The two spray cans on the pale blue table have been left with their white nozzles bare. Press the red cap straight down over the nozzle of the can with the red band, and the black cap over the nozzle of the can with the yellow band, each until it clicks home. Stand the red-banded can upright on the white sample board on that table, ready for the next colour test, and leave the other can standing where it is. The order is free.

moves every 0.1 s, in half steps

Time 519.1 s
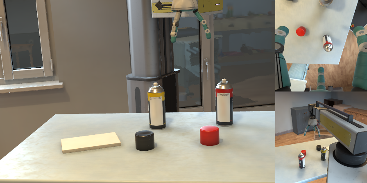C513 R541537612500600500560500580142t500418647i571541647m429541647e545476637

hold
R500504500
R500518500e500518500
R500536500e500534500
R500550500e500544500
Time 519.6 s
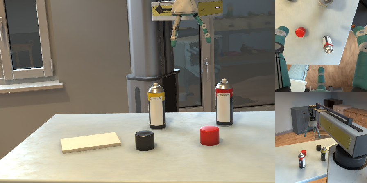C513 R541542613500600500560500580142t500418647i571541647m429541647e545479637

R500558500e500546500
R500560500e500546500
R500558500e500546500
R500556500e500546500
R500548500e500546500
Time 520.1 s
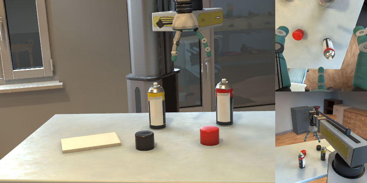C513 R541555613500600500560500580142t500418647i571541647m429541647e545492637

R500532500e500532500
hold
hold
hold
hold
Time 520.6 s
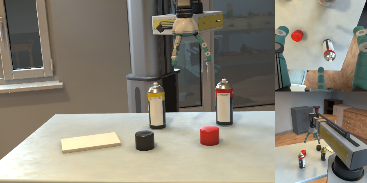C513 R541557612500600500560500580142t500418647i571541647m429541647e545496637

R504500491500518500500t500502500i499499500m501499500
R508500481500538500500t500505500i496498500m504498500
R510500469500558500500t500508500i493496500m507496500
R511500464500574500500t500510500i491495500m509495500
R512500460500584500500t500510500i491495500m509495500
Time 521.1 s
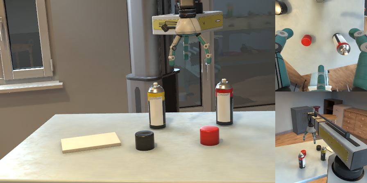C513 R543557606500600500590500545126t500429647i562536647m438536647e546496632

R515500458500586500500t500508500i491495500m509495500
R513500456500586500500t500505500i491495500m509495500
R513500456500584500500t500505500i491495500m509495500
R513500458500584500500t500506500i497498500m503498500
R514500460500586500500t500507500i497498500m503498500
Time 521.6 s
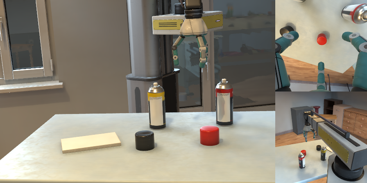C513 R547557595500600500595500469103t500439647i551529647m449529647e549496620

R515500458500586500500t500503500i500500499m500500499
R515500458498586500500t500502500i490494499m510494499
R515500458498584500500t500498500i499500500m501500500
R515500458500584500500t500501499i499500500m501500500
R513500458500586500500t500502500i498499500m502499500
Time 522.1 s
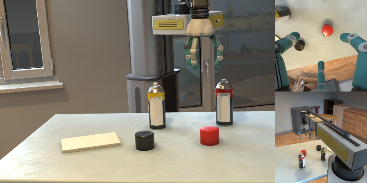C513 R551557583500600500546500411095t500442647i547527647m453527647e552496609

R513500458500586500500t500504500i501500500m499500500
R512500460500586500500
R512500460500582500500i502501500m498501500
R509500467498568500500
R507500475498550500500
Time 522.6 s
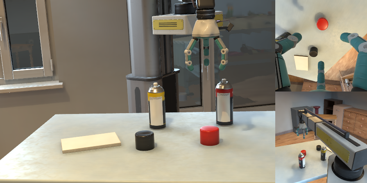C513 R553558574500600500479500402094t500445647i548527647m452527647e555496599

R504500489500526500500
R501500496500508500500
R500500500
hold
hold
R500506500e498506500
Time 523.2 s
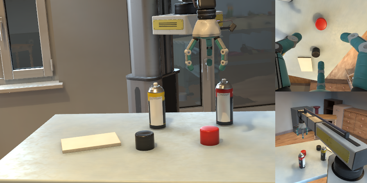C513 R554558573500600500472500404094t500445647i548527647m452527647e555496598

R500516500e498516500
R500530500e498530500
R500540500e498540500
R500550500e500544500
R500558500e500546500
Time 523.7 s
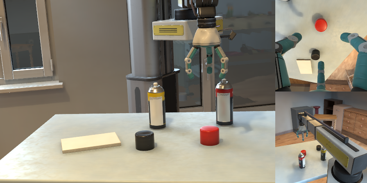C513 R554565573500600500472500404094t500445647i548527647m452527647e555504598

R500560500e500546500
R500560500e500546500
R500558500e500546500
R500558500e500546500
R500560500e500546500
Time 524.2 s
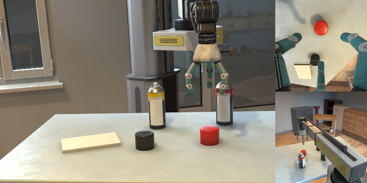C513 R554578573500600500472500404094t500445647i548527647m452527647e555516598

R500558500e500546500
R500560500e500546500
R500558500e500546500
R500560500e500546500
R500558500e500546500
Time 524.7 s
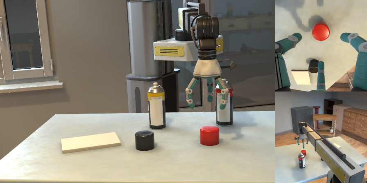C513 R554590573500600500472500404094t500445647i548527647m452527647e555529597

R500558500e500546500
R500558500e500546500
R500554500e500546500
R500544500e500544500
R500528500e500528500
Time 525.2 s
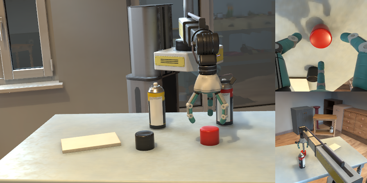C513 R554603572500600500472500404094t500445647i548527647m452527647e555541597

hold
hold
hold
hold
R502502500
R502512500e500512500
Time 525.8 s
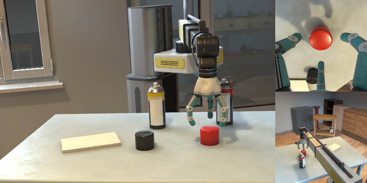C513 R554604573500600500472500404094t500445647i548527647m452527647e555543597

R500528500e498528500
R500544500e498540500
R500552500e498546500
R500552500e500546500
R500544500e498544500
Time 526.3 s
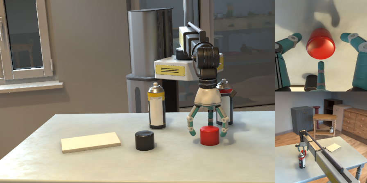C513 R554613573500600500472500404094t500445647i548527647m452527647e555553598

R500528500e498528500
hold
hold
hold
hold
Rt500501500i498499500m502499500
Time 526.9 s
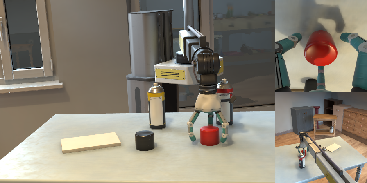C513 R554618573500600500472500404094t500445647i548527647m452527647e555556597

Rt500505500i495497500m505497500
Rt500508500i493496500m507496500
Rt500510500i491495500m509495500
Rt500511500i490495500m510495500
Rt500511500i490494500m510494500
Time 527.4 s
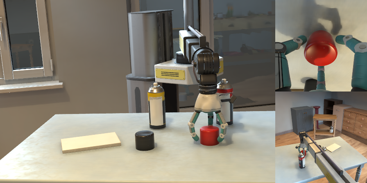C513 R554618573500600500472500404068t500458647i537521647m463521647e555556598

Rt500511500i490494500m510494500
Rt500505499i494496499m506496499
Rt500514496i482489494m516491495
Rt500523491i471483487m527484487
Rt500525490i469481485m530483486
hold
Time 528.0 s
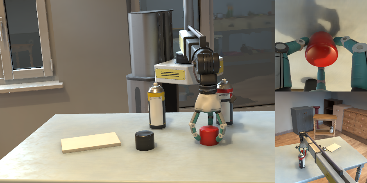C513 R554618573500600500472500404059t500463646i533520646m468519646e555556597

hold
R500498500t500524492i470481486
R500490500e498490500
R500478500e498478500
R500466500e498466500
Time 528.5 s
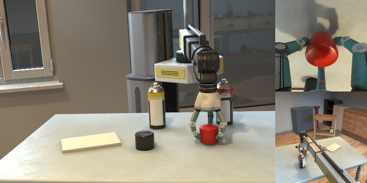C513 R554616572500600500472500404059t500463646i533520646m468519646e555554597

R500456500e500460500
R500446500e500454500
R500440500e500454500
R500440500e500454500
R500440500e500454500
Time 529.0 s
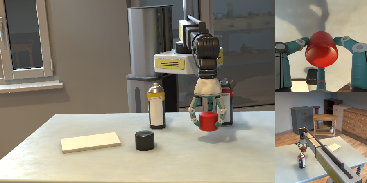C513 R554605572500600500472500404059t500463646i533520646m468519646e555542597

R500440500e500454500
R500442500e500454500
R500440500e500454500
R500440500e500454500
R500442500e500454500
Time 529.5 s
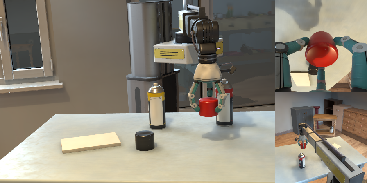C513 R554591572500600500472500404059t500463646i533520646m468519646e555530597

R500442500i471480486e500454500
R500440502e500454500
R500442502e500454500
R500442500e500454500
R500440500e500454498
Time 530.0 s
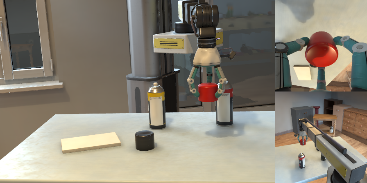C513 R554579573500600500472500404059t500463646i533519646m469519646e555517598

R500444500e500454500
R500450500e500454500
R500462500e500462500
R502480500e500480500
hold
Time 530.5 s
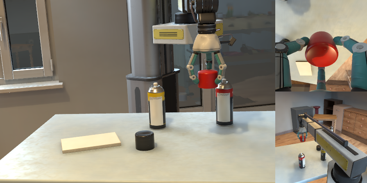C513 R554569573500600500472500404059t500463646i533519646m469519646e555507598

R500500500
hold
Rt500523492i470481486m528482487
hold
R504500503
R514500519
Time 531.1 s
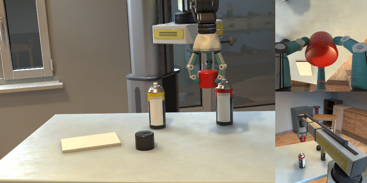C513 R554569573500600500472500404059t500463646i533519646m469519646e555507598

R532500551
R554500588
R566500617
R570500637
R565500642
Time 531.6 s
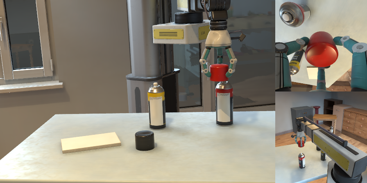C513 R569569600499600500472499404059t500463646i533519646m469519646e567507622

R555500630
R540500604
R525500568
R510500533
hold
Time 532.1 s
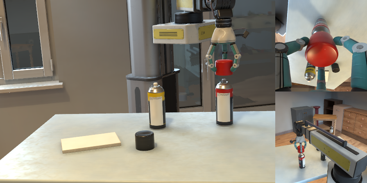C513 R577569620499600499472499404059t500463646i533519646m469519646e574507645

R500500498
hold
hold
R500506500e498506500
R500522500e500522500
